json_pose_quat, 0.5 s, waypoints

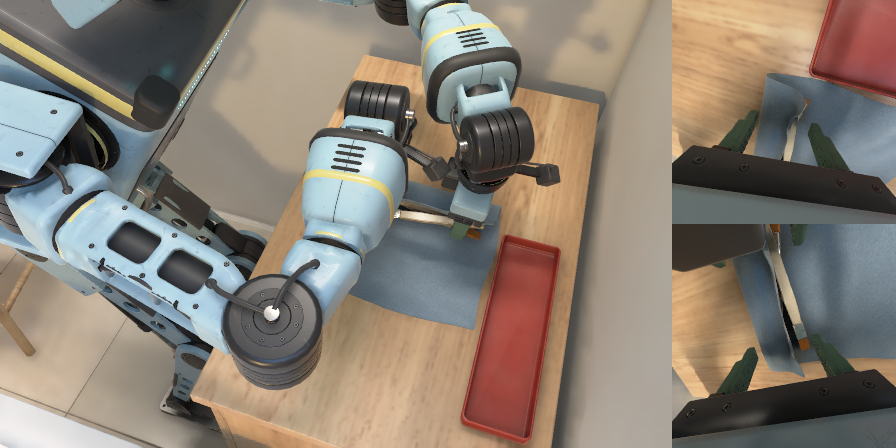R 438 15 42, 7 25 -97, -8 -96 -26, 77. L 556 6 42, -7 26 -96, -8 -96 -26, 71. Base. Camera 537 -609 771, -17 58 -79, 96 27 -1
{"right": {"position": [0.438, 0.015, 0.042], "rotation": [0.128, -0.990, 0.045, -0.031], "gripper": 0.077}, "left": {"position": [0.556, 0.006, 0.042], "rotation": [0.131, -0.990, 0.035, 0.039], "gripper": 0.071}, "base": [0.000, 0.000, 0.000]}

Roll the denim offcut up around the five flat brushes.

{"right": {"position": [0.440, 0.022, 0.041], "rotation": [0.024, -0.999, 0.039, -0.026], "gripper": 0.101}, "left": {"position": [0.555, 0.019, 0.042], "rotation": [0.028, -0.998, 0.037, 0.044], "gripper": 0.094}}
